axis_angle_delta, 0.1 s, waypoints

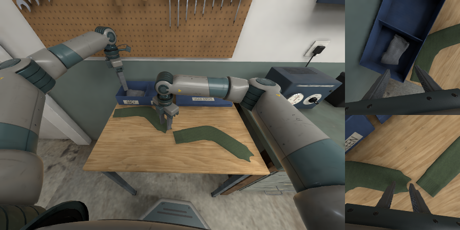R 525 91 35, 2 3 -100, -62 -78 -4, 42. L 728 384 135, -1 -1 -100, -79 -62 1, 78. Base. Head 6 46. Camera 136 11 530, 68 8 -73, 11 -99 0

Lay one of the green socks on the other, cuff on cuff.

right position: 0.1 0.0 -0.1
left position: -2.6 0.7 -0.5; rotation: 0.00 0.01 1.00 14.8; gripper: 6.5
base: 0.0 0.0 0.0
head: -0.3 0.0
